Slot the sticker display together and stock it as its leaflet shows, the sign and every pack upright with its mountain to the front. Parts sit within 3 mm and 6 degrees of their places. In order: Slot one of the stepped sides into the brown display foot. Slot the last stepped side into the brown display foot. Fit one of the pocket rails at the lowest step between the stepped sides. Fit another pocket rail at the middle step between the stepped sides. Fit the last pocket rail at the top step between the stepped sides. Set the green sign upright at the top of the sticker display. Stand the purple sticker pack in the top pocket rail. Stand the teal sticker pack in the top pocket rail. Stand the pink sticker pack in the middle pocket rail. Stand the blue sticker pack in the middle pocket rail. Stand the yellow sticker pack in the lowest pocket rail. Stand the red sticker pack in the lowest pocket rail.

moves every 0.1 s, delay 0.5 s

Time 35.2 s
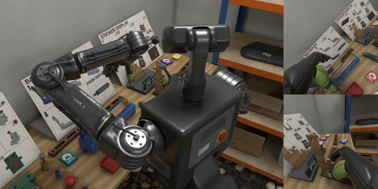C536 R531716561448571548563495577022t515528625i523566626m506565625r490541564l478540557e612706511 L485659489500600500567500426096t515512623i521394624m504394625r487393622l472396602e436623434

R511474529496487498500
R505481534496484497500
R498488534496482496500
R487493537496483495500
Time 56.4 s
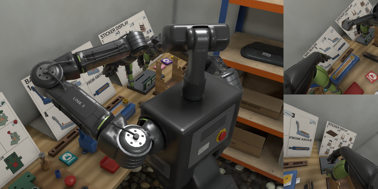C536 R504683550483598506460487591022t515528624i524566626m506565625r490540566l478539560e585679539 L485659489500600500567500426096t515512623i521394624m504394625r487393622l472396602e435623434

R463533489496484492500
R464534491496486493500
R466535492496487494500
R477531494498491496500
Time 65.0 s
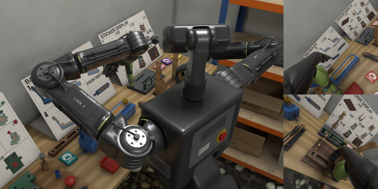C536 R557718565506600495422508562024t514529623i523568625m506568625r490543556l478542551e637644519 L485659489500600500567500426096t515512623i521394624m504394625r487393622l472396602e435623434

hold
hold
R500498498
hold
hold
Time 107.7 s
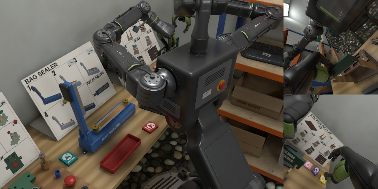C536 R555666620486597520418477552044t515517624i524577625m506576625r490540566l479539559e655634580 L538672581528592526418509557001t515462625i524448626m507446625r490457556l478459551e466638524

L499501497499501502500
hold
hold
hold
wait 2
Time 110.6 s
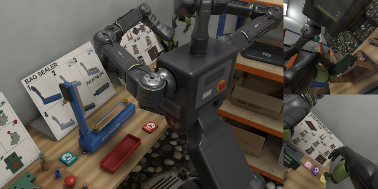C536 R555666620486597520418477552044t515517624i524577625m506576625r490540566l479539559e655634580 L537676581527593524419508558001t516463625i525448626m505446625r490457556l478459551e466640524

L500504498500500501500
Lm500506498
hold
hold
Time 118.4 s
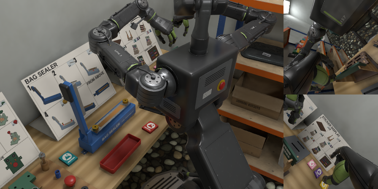C536 R551675625488598514405485528045t515506624i515587625m506543574r490540566l479539559e651643587 L534663578527592529415509551022t515472624i524435626m506435625r490460566l479461560e462635520

R491527519500481497500 L481455473499487496500e484498478
R492527519500481497500 L480457471499485496500e484496472
R492525518499481496500 L480459469499484495500e485494469
R492523516499481496500 L482461466500483495500e485495467
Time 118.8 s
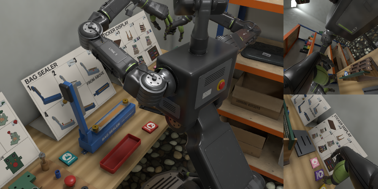C536 R547690634491599507400491500045t515506624i515587625m506543574r490540566l479539559e639662596 L527641571526591533408514537022t515472624i524435626m506435625r490460566l479461560e456624510

R493522515500481497500 L481466465500482495500e485494463
R495522512501482497500 L481472466499482494500e488493458
R497521510500482497500 L482476466499482494500e490494456
R498521506500485497500 L483482466499483495500e492497456
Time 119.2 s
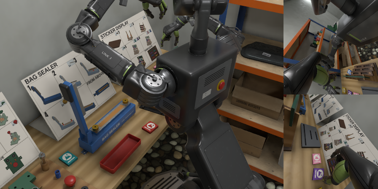C536 R543702643494600503404495472045t515506624i515587625m506543574r490540566l479539559e624674603 L519622560525590537403520516022t515472624i524435626m506435625r490460566l479461560e448621498

R499521503501492499500 L483485465499483495500e493500454
R500518500501497499500 L481490464499482495500e495504453
R500508499 L481492464500482494500e497507451
L480496464499483494500
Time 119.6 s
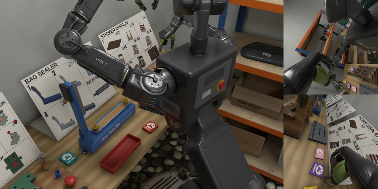C536 R540713649498600500416498446045t515506624i515587625m506543574r490540566l479539559e606676607 L510609545521588543405528490022t515472624i524435626m506435625r490460566l479461560e442618480

L478499465499483495500
L477505468499482495500
L478511469498482495500
L478517470498482496500
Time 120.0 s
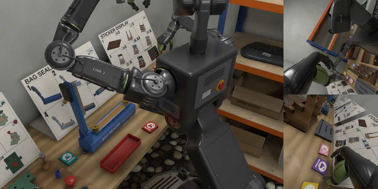C536 R540722650500600500423500436045t515506624i515587625m506543574r490540566l479539559e598677608 L502603531516587547414535464022t515472624i524435626m506435625r490460566l479461560e439618460

L476522472499482496500
L474529476499483495500
L473536480498484496500
L474540484498485497500
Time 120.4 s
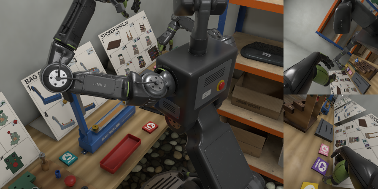C536 R540721650500600500423500437045t515506624i515587625m506543574r490540566l479539559e597677608 L492604516510586550430542442022t515472624i524435626m506435625r490460566l479461560e439624439

L475543489499487497500
L478539493499490498500
L482530496499493499500
Re500500500 L489518498e510510490
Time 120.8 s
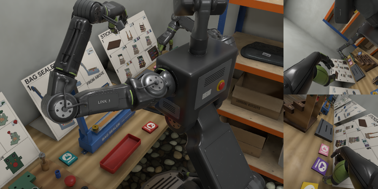C536 R540721650500600500423500437045t515506624i515587625m506543574r490540566l479539559e597677608 L481615505503587550451545426022t515472624i524435626m506435625r490460566l479461560e444637420

L496507499
hold
hold
hold
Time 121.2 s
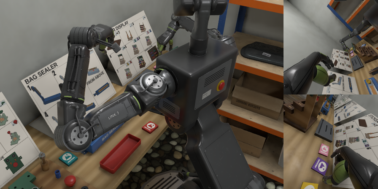C536 R540721650500600500423500437045t515506624i515587625m506543574r490540566l479539559e597677608 L470633501498587549467545417022t515472624i524435626m506435625r490460566l479461560e455650403

hold
hold
R501499500 L501499500
hold
R501499500
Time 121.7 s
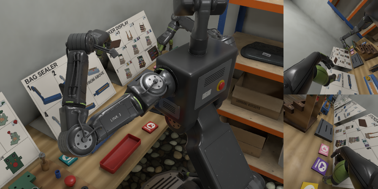C536 R540721650500600500423500437045t515506624i515587625m506543574r490540566l479539559e597677608 L468636501498587548468545417022t515472624i524435626m506435625r490460566l479461560e458652401

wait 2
R501510499
R501520499
R501523499
R501519500500500501500
R501511500
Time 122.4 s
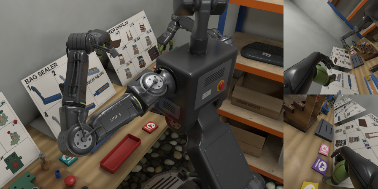C536 R540721651500600500423500437045t515506624i515587625m506543574r490540566l479539559e597677608 L468636501498588548468545417022t515472624i524435626m506435625r490460566l479461560e458652401

hold
R501499499
hold
Rt500506500i500494500
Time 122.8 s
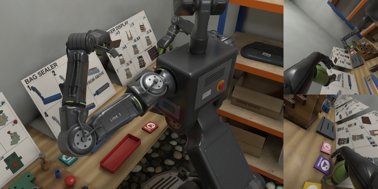C536 R540728650500600500423500437045t515506624i515587625m506543574r490540566l479539559e596680607 L468636501498588548468545417022t515472624i524435626m506435625r490460566l479461560e458652401

Rt500512500i500488500
Rt500512500i500489500
Rt500504500i500496500
Rt502517497i502482497m500500498r500500498l500500498
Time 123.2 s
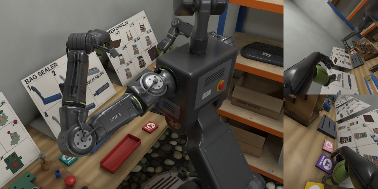C536 R540731650499600500423500437045t515506624i515587625m506543574r490540566l479539559e596681607 L468636501498588548468545417022t515472624i524435626m506435625r490460566l479461560e458652401

Rt503532491i504468490m500500497r500500497
Rt504538488i505463487m500500497l501500497
Rt503533491i504467490m500500497r500500497
Rt503532491m500500497r500500497l501501498
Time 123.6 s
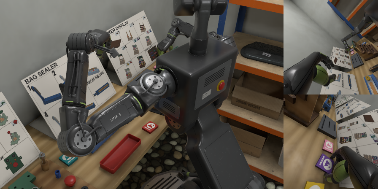C536 R540731650499600500423500437030t515515624i515578625m506543574r490540566l479539559e596681607 L468636501498588548468545417022t515472624i524435626m506435625r490460566l479461560e458652401

Rt507529492i493470490m500500497r500500497l500500498
R500498500t508525494i498474493m500500497r500500497l500500498
R501493500t506520496i500479496m500500497l500500498
R501487499t502516497i502485497m500500497r500501497l500501498
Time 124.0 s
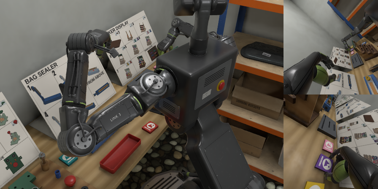C536 R540731650499600500423500437026t513518624i525575626m506543571r490540563l479539557e596681607 L468636501498588548468545417022t515472624i524435626m506435625r490460566l479461560e458652401

R501484499t499512498i502488498m500500497l500501498
R501485499t498509499i502491499m500501498
R501490499r499501499l500501499
Rt499513498i501487498m500501499
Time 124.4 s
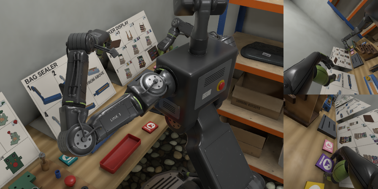C536 R540731651499600500423500437027t517517624i514576625m506544567r490540559l479540554e596681607 L468636501498588548468545417022t515472624i524435626m506435625r490460566l479461560e458652401

Rt501517497i502484497r499502499
Rt501518497i502483497
Ri502482497
hold
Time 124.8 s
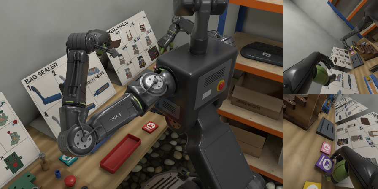C536 R541725650499600500423500437029t516516625i515576625m506544563r491541557l479541552e597679607 L468636501498588548468545417022t515472624i524435626m506435625r490460566l479461560e458652401

R501497499
R500486495502499503500t500517497i502483497
R500473491505499506500t500516497i502484497
R500462487507499509500e532495497
R500456484509498511500t500515497i502485497
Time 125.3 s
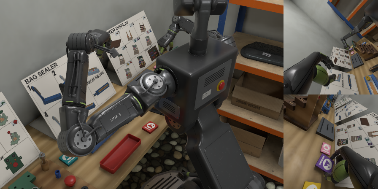C536 R541725650499600500423500437029t516517624i515576625m506545563r490543556l478542551e598679607 L468636501498588548468545417022t515472624i524435626m506435625r490460566l479461560e458652401

R499455481510498512500
R498457479510498513500
R497462478510498513500t501517497i502484497
R496469478510497512500t501518497i502483497
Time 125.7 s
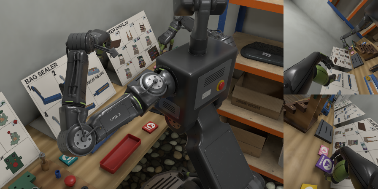C536 R540717648493600505423498436029t515516624i515576625m506545563r490543556l478542551e603679607 L468636501498588548468545417022t515472624i524435626m506435625r490460566l479461560e458652401

R495478482508498509500t501519497
R496485487505498507500
R497492492503499504500 L500500500
hold
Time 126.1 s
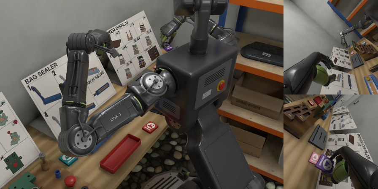C536 R538698640475595520426495433029t515516624i515576625m506545563r490543556l478542551e617676604 L468636501498588548468545417022t515472624i524435626m506435625r490460566l479461560e458652401

Rt501517497
hold
hold
hold
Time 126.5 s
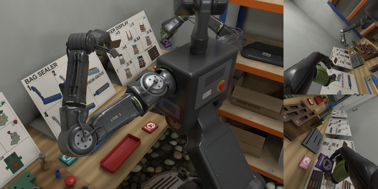C536 R536689634463588529429493430029t515517624i515576625m506545563r490543556l478542551e626675601 L468636501498587548468545417022t515472624i524435626m506435625r490460566l479461560e458652401

B496499500
B486497500
B472494499
B459491498
B450488498
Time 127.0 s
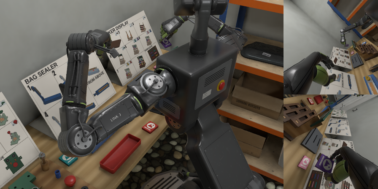C536 R536689633463588530429493430029t515517624i515576625m506545563r490543556l478542551e626674601 L468637501497588548468545417022t515472624i524435626m506435625r490460566l479461560e458652401

B446487499
B447488499
B453490498
B464492498
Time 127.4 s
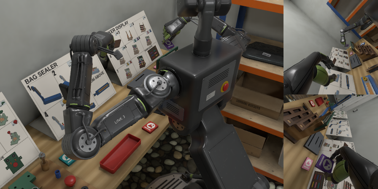C536 R542690629463588529428493430029t515517624i515576625m506545563r490543556l478542551e632674597 L474637497498588548468545417022t515472624i524435626m506435625r490460566l479461560e463652397

B477495499
hold
hold
R496500500500500500500 B500500500
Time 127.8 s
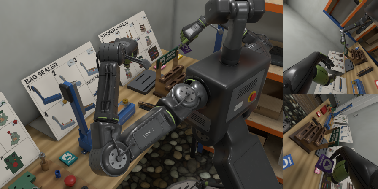C536 R564689615463588530428493431029t515517624i515576625m506545563r490543556l478542551e651674584 L495636483498587548467545417022t515472624i524435626m506435625r490460566l479461560e482652384

R496494491503499503500
R496486480507498507500
R492482472511498510500
R487483468512498512500
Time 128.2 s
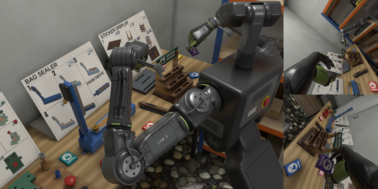C536 R571689610463588530428493431029t515517624i515576625m506545563r490543556l478542551e660675577 L502636478498587549467545417022t515472624i524435626m506435625r490460566l479461560e490652378

R484486467512497512500
R482488467513497512500
R482492468513497513500
R483495469512497513500
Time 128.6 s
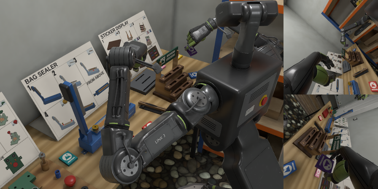C536 R568686605457583535430493429029t515517624i515576625m506545563r490543556l478542551e663674576 L501637478498587548467545417022t515472624i524435626m506435625r490460566l479461560e491652378

R484500471512498512500
R483504472513498513500t501516498i501484497
R483508474513498513500
R483510476513499512500
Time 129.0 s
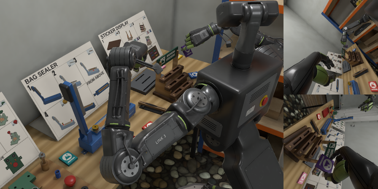C536 R560680591442565548433496426029t515517624i515576625m506545563r490543556l478542551e670673572 L501637478498587548467545417022t515472624i524435626m506435625r490460566l479461560e491652378

R481513480513499512500
R479516483513499513500t501515497i502485497
R479518486513500512500t501514498i502486498
R480519489512500511500
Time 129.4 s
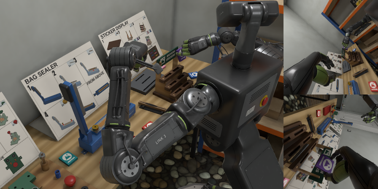C536 R553679579429542557436498423029t515516624i515576625m506545563r490543556l478542551e672677569 L502637478498587548467545417022t515472624i524435626m506435625r490460566l479461560e491652378

R486521493508500507500t501515498
R493522498504500503500i501485497
R498514500
R500505501
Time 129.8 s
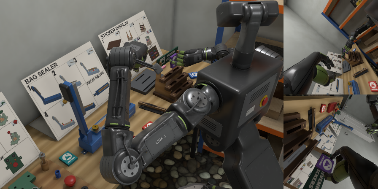C536 R544685570423517562437501422029t515516624i515576625m506545563r490543556l478542551e667694562 L501637478498587548467545417022t515472624i524435626m506435625r490460566l479461560e491652378

hold
hold
Rt501514498i502487498
hold
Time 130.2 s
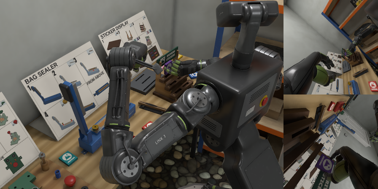C536 R538693568422503563437504422029t515516624i515576625m506545563r490543556l478542551e663705554 L501637478498587548467545417022t515472624i524435626m506435625r490460566l479461560e491652378

hold
hold
R500499501
R500500502t501515497i502486497
hold
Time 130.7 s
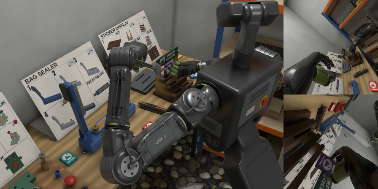C536 R538694568422504563437504422029t515516624i515576625m506545563r490543556l478542551e664704554 L501637478498587548467545417022t515472624i524435626m506435625r490460566l479461560e491652378

hold
R500499500t501518497i501483497
Rt501520496i501480496
R501501500500500501500t501521496
R502504499500499503500t501520496
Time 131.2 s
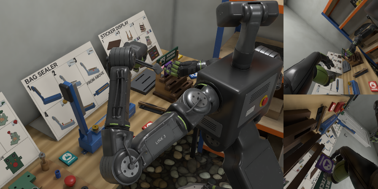C536 R538694568422504563437504422029t515516624i515576625m506545563r490543556l478542551e664704554 L501637478498587548467545417022t515472624i524435626m506435625r490460566l479461560e491652378

R503504499500499504500i503481496
R502502500t501519497i503482497
hold
hold
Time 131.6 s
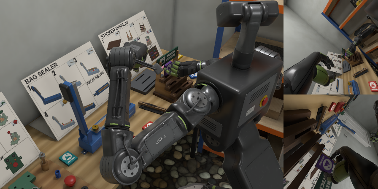C536 R538694568422504563437504422028t515517624i515576625m506545563r490543556l478542551e664704554 L501637478498587548467545417022t515472624i524435626m506435625r490460566l479461560e491652378

Rt501517497
Ri501483496
Rt501516498i501484497
hold
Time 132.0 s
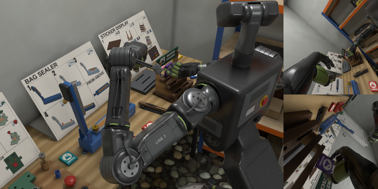C536 R539695568422500562438501422028t515517624i516576625m506545563r490543556l478542551e665703554 L501637478498587548467545417022t515472624i524435626m506435625r490460566l479461560e491652378

hold
R501500500499500500500
R501500500498500500500t501515497i501485497
Rt501514498i501486498
hold
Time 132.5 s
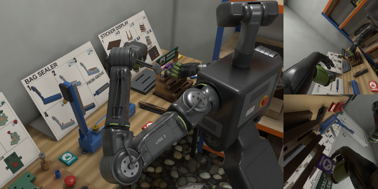C536 R539695568422500562438501422028t515517624i515576625m506545563r490543556l478542551e665703554 L501637478498587548467545417022t515472624i524435626m506435625r490460566l479461560e491652378

hold
hold
Rt501513498
Ri502487498
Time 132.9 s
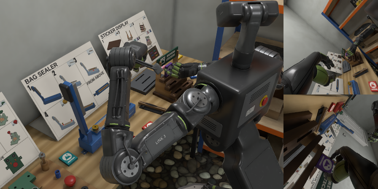C536 R539695568422501562438500422029t515516625i515576625m506545563r490543556l478542551e666703554 L501637478498587548467545417022t515472624i524435626m506435625r490460566l479461560e491652378

hold
Rt500512498
hold
R500502500t501514498
R500504500t501515498i501485497
R500505500
